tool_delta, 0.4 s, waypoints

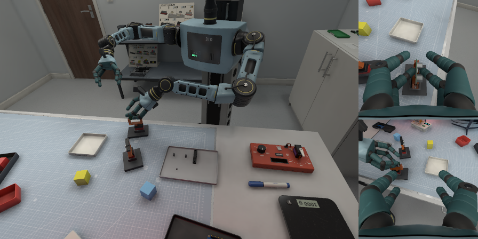R -369 397 811, 10 57 -82, -99 0 -12, 75, tips 19 -46 131, 19 46 131, -19 46 131, -19 -46 131. L -250 497 676, -81 58 -9, -15 -6 99, 29, tips 19 22 131, 19 -23 131, -19 -12 130, -19 11 129. Base. Camera 616, -4 63 78, 100 6 0

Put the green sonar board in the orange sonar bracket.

R500500500500500500499t500500500i500500500m500500500r500500500 L496500501500505500501t500500500i500500500m500515494r500486494 B500500500
